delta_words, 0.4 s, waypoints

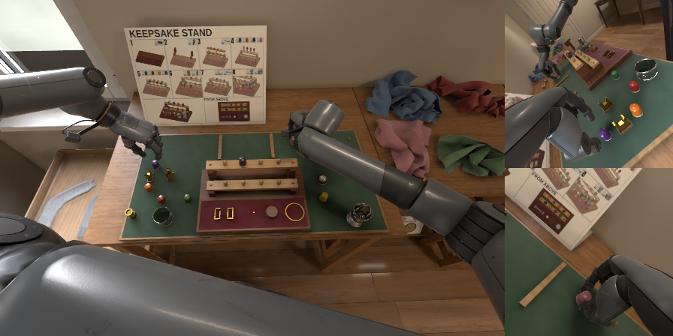R 138 597 487, 0 100 0, -12 0 99, 6, tips 17 30 123, 25 61 125, 6 44 71, -13 40 63. L -298 564 402, 0 100 0, -100 0 6, 16, tips 17 -24 123, 25 -68 124, 6 -43 75, -13 -40 66. Base. Head 14 58. Camera 635, 0 85 53, 100 0 0

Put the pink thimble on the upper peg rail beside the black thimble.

R left 10 up 70 tipaway 0 close 6t501506499i499494498m500500496r500500496 L left 1 away 1 tipaway 0 open 1t499500500i500500500m500500499r500500500 B500500500
